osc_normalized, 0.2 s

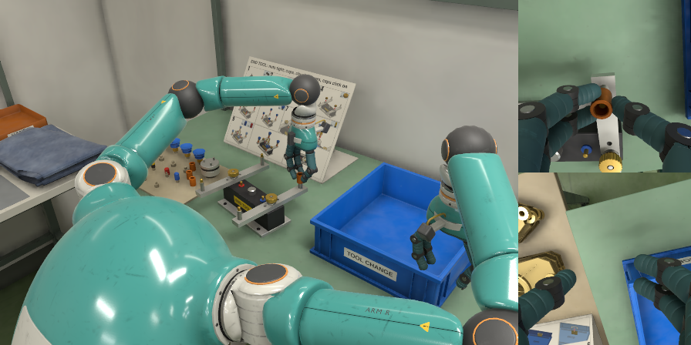R 368 -380 183, 0 0 -100, 15 99 0, 51, tips 0 -34 145, 12 34 147, -12 34 147. L 540 79 111, 0 4 -100, -26 -97 -4, 8, tips 0 13 145, 12 -11 146, -12 -13 147. Camera -286 -602 774, 60 61 -52, 69 -72 -4

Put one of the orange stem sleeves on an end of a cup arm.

[0.000, 0.000, 0.000, 0.000, 0.000, 0.000, 0.20, 0.000, 0.000, 0.000, 0.000, 0.000, 0.000, 0.000, 0.000, 0.000, 0.001, 0.000, -0.068, 0.000, 0.000, 0.000, 1.00, 0.000, 0.000, 0.000, 0.000, 0.000, 0.000, 0.000, 0.000, 0.000]
